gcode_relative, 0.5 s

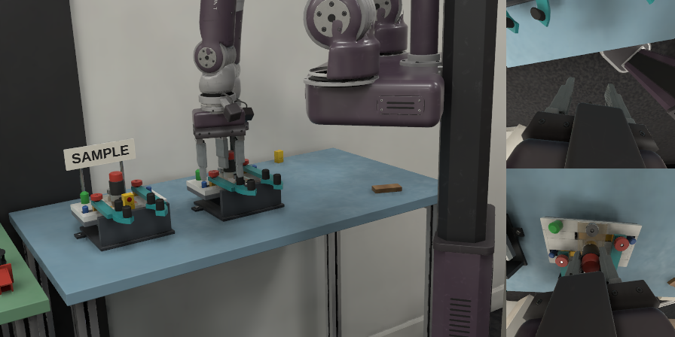R 415 -142 108, 1 0 -100, -42 -91 0, 33. L 300 181 180, 1 0 -100, -87 -50 -1, 60. Base. Camera -185 1296 527, 34 -90 -27, -94 -34 -5

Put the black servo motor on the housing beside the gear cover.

T1 G91 G1 X0.3 Y-16.7 Z35.6 A0.0 B0.1 C0.0 S47.9
T2 G91 G1 X-0.1 Y0.3 Z0.0
